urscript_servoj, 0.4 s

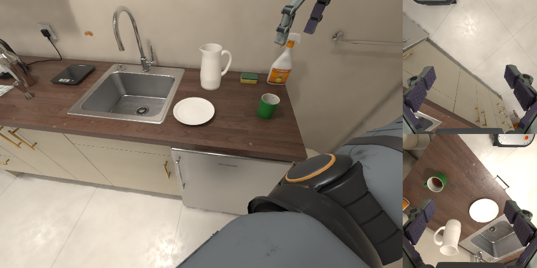R joints 25 118 94 120 -113 3, 331 -487 404, 0 0 -100, 0 100 0, 106. L joints 0 136 117 133 -70 20, 402 337 249, 0 0 -100, 0 100 0, 106. Torso joints 740. Camera 115 -47 560, 52 -39 -76, -60 -80 0
servoj([0.4332, 2.0660, 1.6334, 2.0911, -1.9742, 0.0598]) # right
rq_move(0) # right
servoj([-0.0026, 2.3820, 2.0507, 2.3205, -1.2265, 0.3448]) # left
rq_move(0) # left
set_torso([0.740])

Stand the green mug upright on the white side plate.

servoj([0.4493, 2.0348, 1.6498, 2.0675, -1.9838, 0.0768]) # right
servoj([-0.0130, 2.3690, 2.0577, 2.3020, -1.2169, 0.3557]) # left
set_torso([0.753])
